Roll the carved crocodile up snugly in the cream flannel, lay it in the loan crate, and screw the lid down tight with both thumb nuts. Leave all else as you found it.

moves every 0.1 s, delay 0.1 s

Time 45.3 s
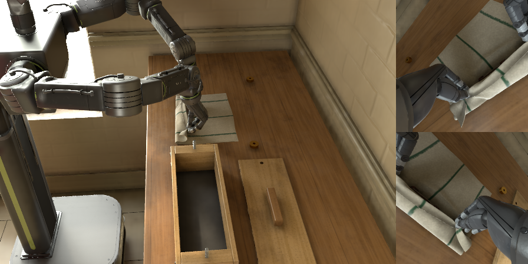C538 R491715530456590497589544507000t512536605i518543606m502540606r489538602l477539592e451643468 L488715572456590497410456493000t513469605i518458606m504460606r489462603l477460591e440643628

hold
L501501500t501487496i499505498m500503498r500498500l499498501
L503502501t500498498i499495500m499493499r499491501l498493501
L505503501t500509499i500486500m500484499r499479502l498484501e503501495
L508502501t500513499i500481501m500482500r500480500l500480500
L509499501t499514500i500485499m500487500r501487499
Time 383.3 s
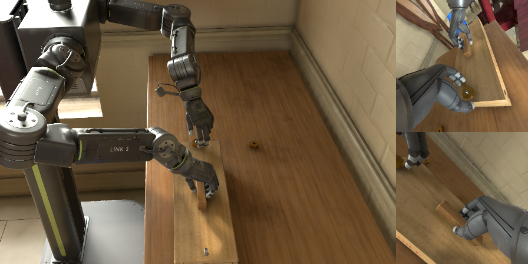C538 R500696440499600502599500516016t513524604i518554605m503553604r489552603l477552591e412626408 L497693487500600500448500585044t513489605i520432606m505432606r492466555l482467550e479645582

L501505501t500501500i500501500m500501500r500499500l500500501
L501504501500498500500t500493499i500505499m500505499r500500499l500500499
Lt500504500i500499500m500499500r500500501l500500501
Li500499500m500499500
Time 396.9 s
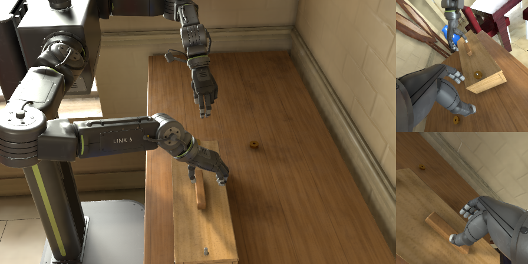C538 R506686442499600502599501516050t512508604i517570605m503570605r489571602l477573592e416627408 L500677509501600499462501592060t512497604i520425606m506424605r492466555l482467550e479637605

R533494523498502499500 L504495536500483500500
R537495528498503499500 L505495537500483500500
R538496532 L505496537501482500500
R536497535499503499500 L506497537501482500500
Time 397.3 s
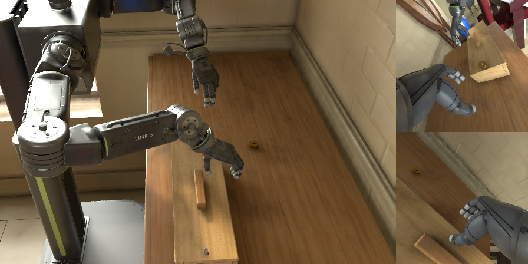C538 R516685448499600500599501514050t512508604i517570605m503570605r489571602l477573592e429636409 L502676519501600499447501585060t512497604i520425606m506424605r492466555l482467550e476636615

R532497537 L506497537501482500500e490495526
R527498537499502499500 L506497537500482500500e489495526
R523500538499502499500 L506497536500482500500
R521502540 L506499536500482500500
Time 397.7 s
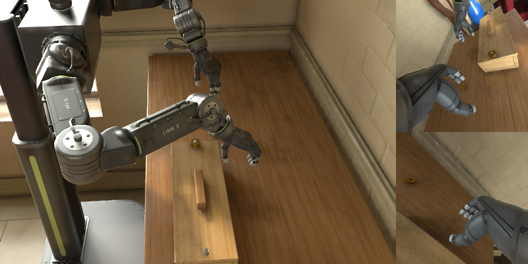C538 R527685460499600500599501511050t512508604i517570605m503570605r489571602l477573592e443644415 L504675531501600500431501572060t512497604i520425606m506424605r492466555l482467550e472635623

R519504542e537515523 L505500535500483500500
R518506543500501499500 L505500534500483500500
R517508543 L505500533500483500500
R516509544500502500500 L506498534501483500500
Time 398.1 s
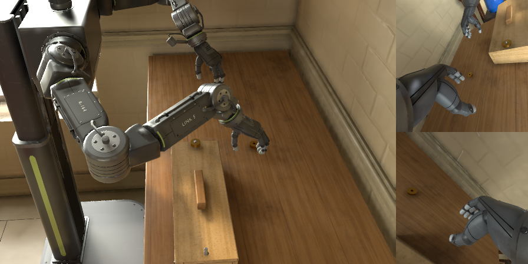C538 R533686473499600500600501510050t512508604i517570605m503570605r489571602l477573592e454649422 L507675542501600499418501558060t512497604i520425606m506424605r492466555l482467550e469635630

R515509544 L506498534501483500500e489494517
R514510544 L507498533500484500500e489488516
R512511542500501499500 L507499531500484500500e489486515
R510512539 L507500529500484500500e490486513
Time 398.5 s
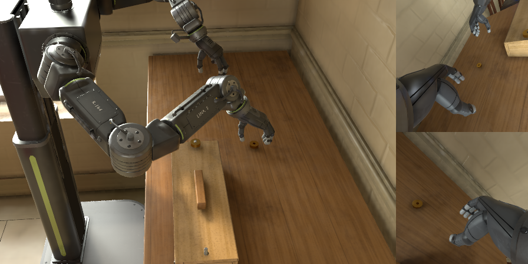C538 R539690487499600500600501508050t512508604i517570605m503570605r489571602l477573592e464653432 L509675552501600500409501541060t512497604i520425606m506424605r492466555l482467550e465632636

R508513535 L505500528500485500500e491486510
R507514531 L505499528500486500500e490487511
R505516528 L504499527500487500500e491488509
R504517526 L504499525501487500500e492487508
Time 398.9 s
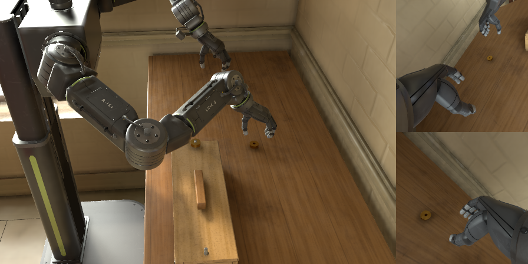C538 R542695499499600499600501508050t512508604i517570605m503570605r489571602l477573592e469656440 L511675562501600499403501524060t512497604i520425606m506424605r492466555l482467550e461628640

R503518525500501500500 L504499523501488500500e493487506
R503519524 L505498521500488500500e494490505
R502519522 L505499520500489500500e494494505
R502518520 L505499519500490500500e495495504
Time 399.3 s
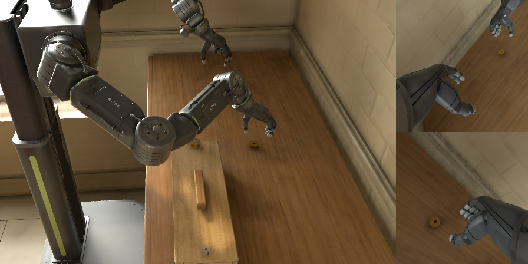C538 R543701507499600499600501507050t512508604i517570605m503570605r489571602l477573592e472660446 L513675569500600500401500511060t512497604i520425606m506424605r492466555l482467550e459624642

R501515516 L504499516500492500500e496495503
hold
R499504505
hold
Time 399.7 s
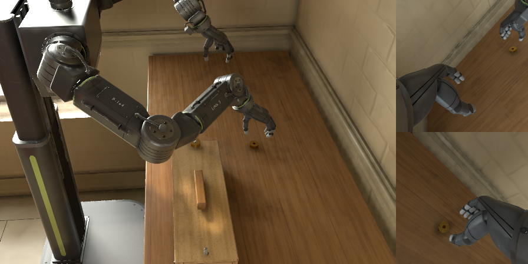C538 R544705511499600499600501507050t512508604i517570605m503570605r489571602l477573592e473662450 L514674573500600499400500504060t512497604i520425606m506424605r492466555l482467550e458623643

hold
hold
hold
hold
R499499499
L499500499
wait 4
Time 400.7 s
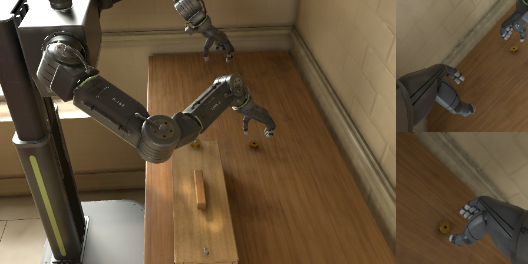C538 R544705511499600499600501507050t512508604i517571605m503570605r489571602l477573592e473662450 L515675573500600500400500504060t512497604i520425606m506424605r492466555l482467550e458623643

Rt500497501i500505501m500493498r500497499l500499500
Rt500490501i498511501m500479488r500484493l501488500
Rt500485500i496513500m501471472r501466477l504468491
Rt500486498i496513498m502475464r502467464l505463474
Rt500491498m502488472r501481465l503474461
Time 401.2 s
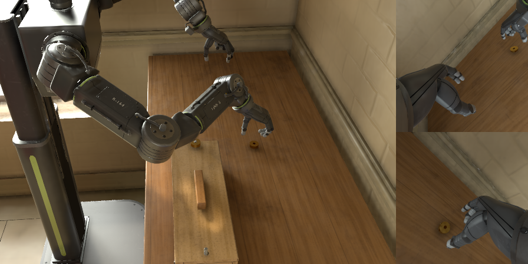C538 R544705511499600499600501507056t512494604i514585605m504540578r491538580l481541582e473662450 L515675573500600500400500504060t512497604i520425606m506424605r492466555l482467550e458623643

Rl501491469
Rm500499495r500500490l500499486
Rm500500498r500500496
R499501500t500509501i500496501r500500497l500501498
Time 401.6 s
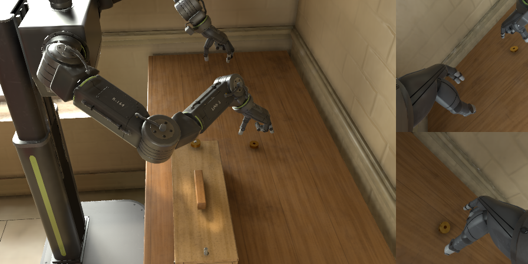C538 R544705511499600499600501507060t512490603i513589604m505537563r491534557l482532552e473662450 L515675573500600500400500504060t512497604i520425606m506424605r492466555l482467550e458623643

R499504500t500515501i500490501
R498507501t500515501i500489501
R498509502t500513500i500488500
R497510503500500499500t500506500i500487500
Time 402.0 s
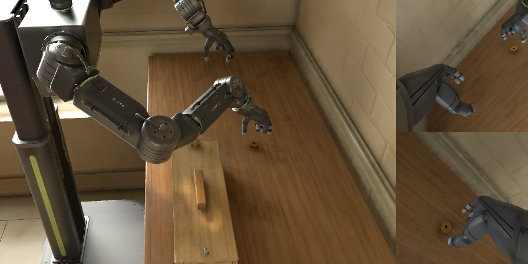C538 R544708511499600499600501507035t512508604i513574605m505537563r491534556l482533551e473663450 L515675573500600500400500504060t512497604i520425606m506424605r492466555l482467550e458623643

R497511503t500506500i500494500
R497513503i500495500
R498514502t500505500i500497500m500500499l501500499
R498514501t500499500i500499500
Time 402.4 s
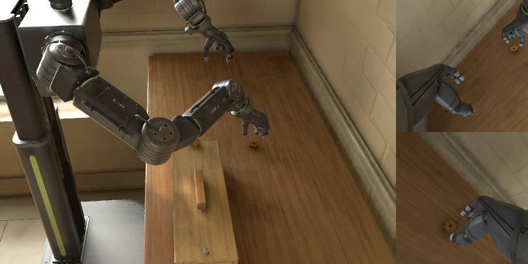C538 R543711512500600499600500507028t512512604i513568605m505537563r491534556l482533550e472665451 L515675573500600500400500504060t512497604i520425606m506424605r492466555l482467550e458623643

R498514501t500501500i500498500
R498514501t500499500i499500500
R498514500m500500501
R499512499
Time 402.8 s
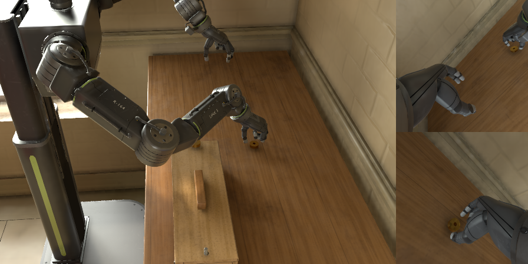C538 R543716512500600499600500507027t512512604i512567605m505537562r491534556l482533550e472667452 L515675573500600500400500504060t512497604i520425606m506424605r492466555l482467550e458623643

R499510499
R499508500
R499505500
hold
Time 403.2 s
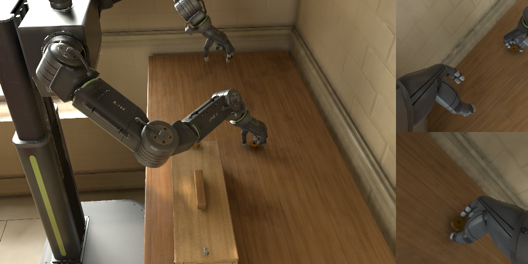C538 R543719512500600499600500507027t512512604i512567605m505537563r491534556l482533550e471668452 L515675573500600500400500504060t512497604i520425606m506424605r492466555l482467550e458623643

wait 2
R499499501t500502500i500498500
R500499501t500507500i500493500
Rt500512500i500488500
Rt500511500i501489500
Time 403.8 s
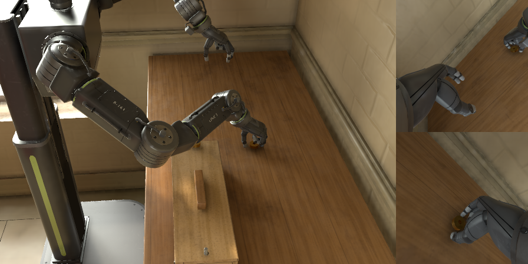C538 R543719513500600499600500507022t512516605i512563605m505537563r491534556l482533550e471668453 L515675573500600500400500504060t512497604i520425606m506424605r492466555l482467550e458623643

R499499500t500504499i501495499m500500499
Rt501507498i502492498m500500497r500500498l500500498
R499499500t502511497i502489497
Rt501511497m500500497r500500497
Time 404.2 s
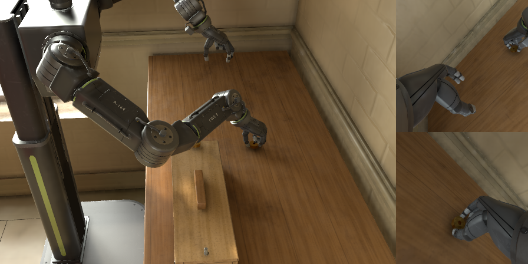C538 R543719513500600499600500507014t513521604i513557605m505537560r491533554l482533548e471668453 L515675573500600500400500504060t512497604i520425606m506424605r492466555l482467550e458623643

Rt501512497i501489497m500500497l501500498
Rr500500498
R499494499m500500497r500500498l501501498
R499486497r500500498l500500498
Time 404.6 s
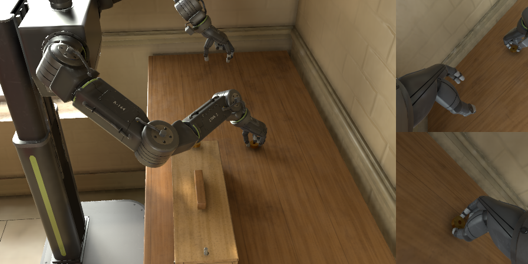C538 R543719513500600499600500507013t513521604i513557605m506537558r491533552l482533547e471668453 L515675573500600500400500504060t512497604i520425606m506424605r492466555l482467550e458623643

R500477495
R501471492m500500498r500500498l500500498
R501468490
R500468488
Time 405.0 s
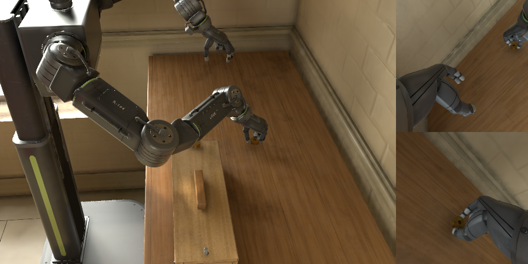C538 R544712511500600499600500507013t513521604i513557605m506537555r492533550l482534544e472665450 L515675573500600500400500504060t512497604i520425606m506424605r492466555l482467550e458623643

R499470486m500501498r500501499l500501499e501484487
R498472483
R497473478501501500500
R495474472
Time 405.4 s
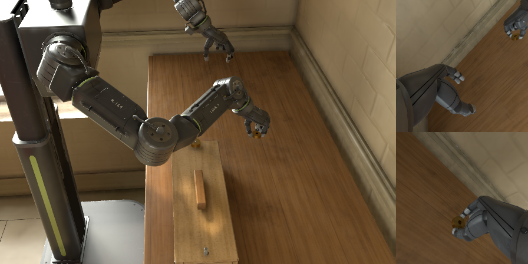C538 R544703506500600499600500507014t513521604i513557605m506538553r492534548l482534543e471661445 L515675573500600500400500504060t512497604i520425606m506424605r492466555l482467550e458623643

R494474466500502500500r500501499l500501499
R492474462500503500500
R490474457500504500500
R488475452500504501500
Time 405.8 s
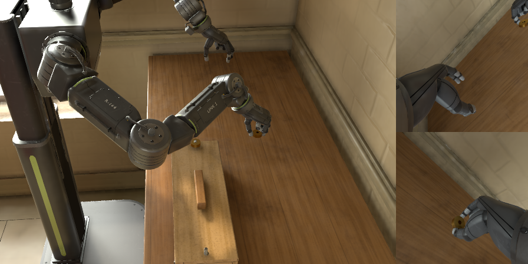C538 R542695496500600500600500505014t513521604i513557605m506538553r492535547l481535543e467656436 L515675573500600500400500504060t512497604i520425606m506424605r492466555l482467550e458623643

R488478448500505501500
R488480446500505501500r500501499
R488482445500505500500
R488485444500505500500e471482472
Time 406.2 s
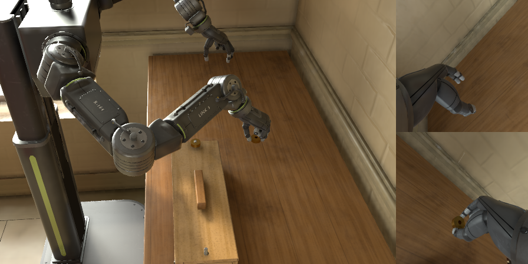C538 R538688479500600501600500499014t513521604i513557605m506538553r492535547l481536542e458651426 L515675573500600500400500504060t512497604i520425606m506424605r492466555l482467550e458623643

R487489444500506500500e470482474
R487494445500506500500
R485498446500506500500
R484500446500506500500
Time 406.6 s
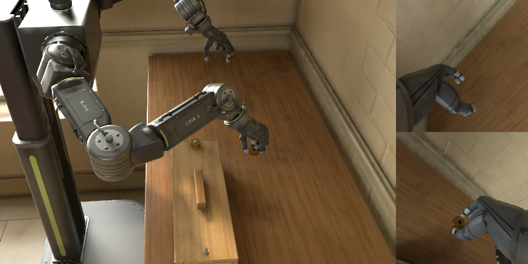C538 R535685461500600501600500493014t513521604i513557605m506538553r492536547l481536542e448646418 L515675573500600500400500504060t512497604i520425606m506424605r492466555l482467550e458623643

R482500446500507501500
R481499447499507501500
R481497447499507500500
R481497447499507500500
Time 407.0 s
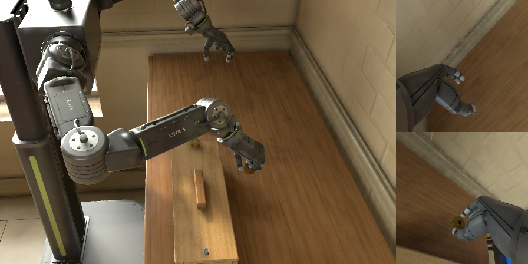C538 R529685444500600501599501486014t513521604i513557605m506538553r492536547l481536542e437641412 L515675573500600500400500504060t512497604i520425606m506424605r492466555l482467550e458623643

R480496447500507500500
R478497448500508500500
R478497450500507500500
R479497452499507500500
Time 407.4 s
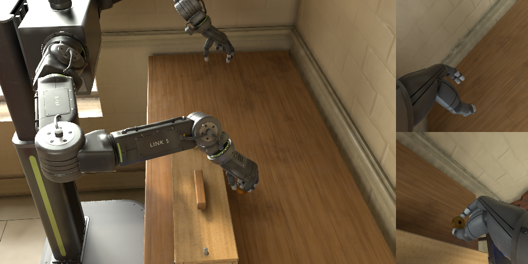C538 R523685426500600501598500478014t513521604i513557605m506538553r492536547l481536542e426635409 L515675573500600500400500504060t512497604i520425606m506424605r492466555l482467550e458623643

R480497454499507500500
R480498457500506500500
R479499460500506500500
R478500462500505500500
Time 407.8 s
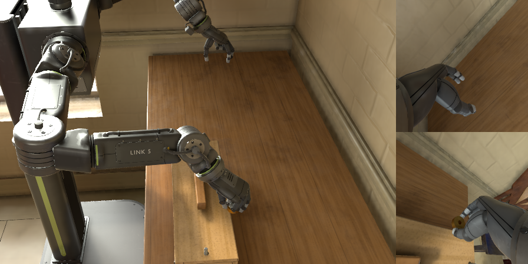C538 R516684410500600501595500470014t513521604i513557605m506538553r492536547l481536542e419629408 L515675573500600500400500504060t512497604i520425606m506424605r492466555l482467550e458623643

R478500465499505500500
R479500469499505500500
R479502474500504500500
R479506478500504500500
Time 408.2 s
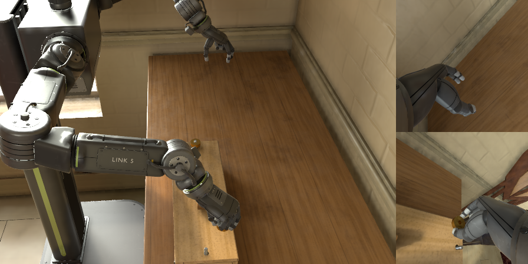C538 R510685400500600500594500466014t513521604i513557605m506538553r492536547l481536542e414625408 L515675573500600500400500504060t512497604i520425606m506424605r492466555l482467550e458623643

R478509481
R480511484500503500500
R483510489
hold
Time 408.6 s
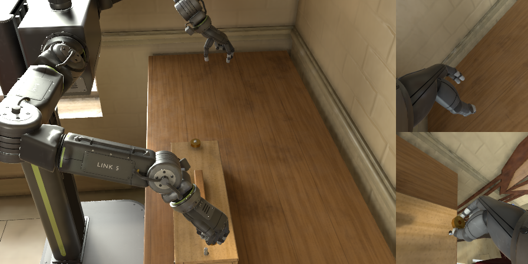C538 R504688394500600501593500463014t513521604i513557605m506538553r492536547l481536542e410622408 L515675573500600500400500504060t512497604i520425606m506424605r492466555l482467550e458623643

R495502498
hold
hold
hold
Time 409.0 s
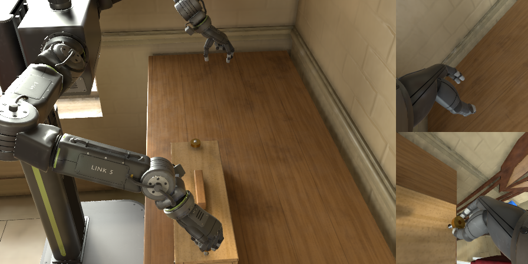C538 R502689393500600501592500462014t513521604i513557605m506538553r492536547l481536542e409622408 L515675573500600500400500504060t512497604i520425606m506424605r492466555l482467550e458623643

hold
hold
hold
R499499502
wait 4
R498499501
hold
R498500501
R498501501
R499502501
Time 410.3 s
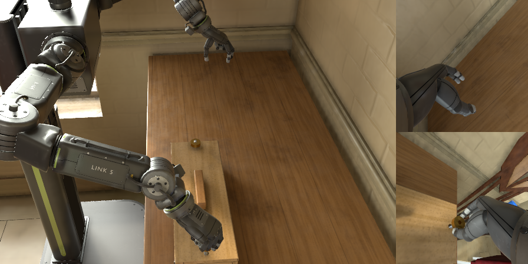C538 R502690393500600501592500462014t513521604i513557605m506538553r492536547l481536542e409621408 L515675573500600500400500504060t512497604i520425606m506424605r492466555l482467550e458623643

R499502501
R499503501
R499503501
R499503501
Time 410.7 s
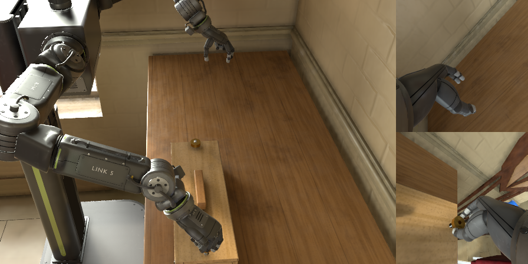C538 R502691393500600501592500462014t513521604i513557605m506538553r492536547l481536542e410622408 L515675573500600500400500504060t512497604i520425606m506424605r492466555l482467550e458623643

R499503501
R499503501
R499503501
R499503501
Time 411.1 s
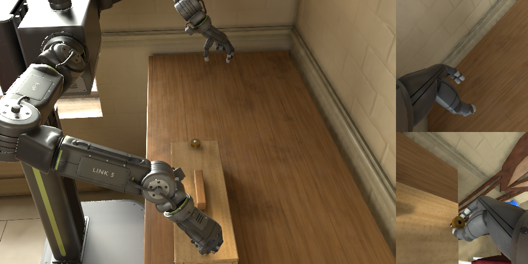C538 R502692393500600501592500462014t513521604i513557605m506538553r492536547l481536542e410622408 L515675573500600500400500504060t512497604i520425606m506424605r492466555l482467550e458623643

R498504501
hold
R498502500
R498501501
